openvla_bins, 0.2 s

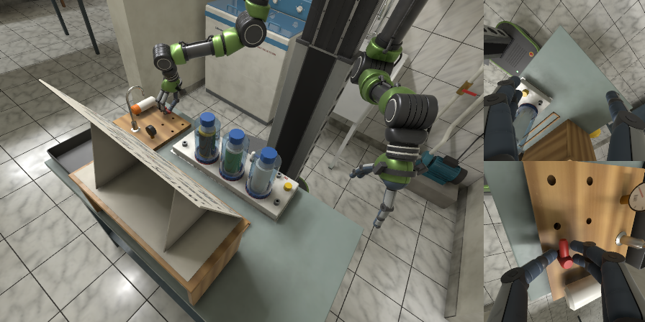R -335 -231 1071, -33 81 49, -50 29 -82, 20, tips 0 -19 145, 12 17 147, -12 19 146. L 330 93 631, -12 64 76, 4 77 -64, 126, tips 0 75 145, 12 -73 147, -12 -73 147. Base. Camera 750, 12 -64 -76

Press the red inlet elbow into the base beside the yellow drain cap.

128 128 128 128 128 128 26 128 130 128 128 126 128 128 127 128 128 128 128 128 128 128 255 128 128 128 128 128 128 128 128 128 128 128 128
